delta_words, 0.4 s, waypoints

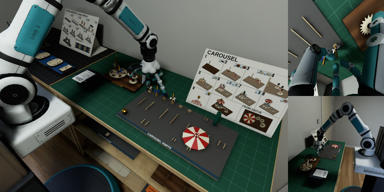R 43 554 778, 9 99 11, 62 -14 78, 20, tips 0 -18 132, 113 -36 129, 11 15 133, -10 14 133, -113 -36 129. Base. Camera 644, 1 65 76, 100 -1 0

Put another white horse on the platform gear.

R right 2 down 37 away 1 tipaway 0 close 1t500500500i500500500m500500500r500500500l500500500 B500500500
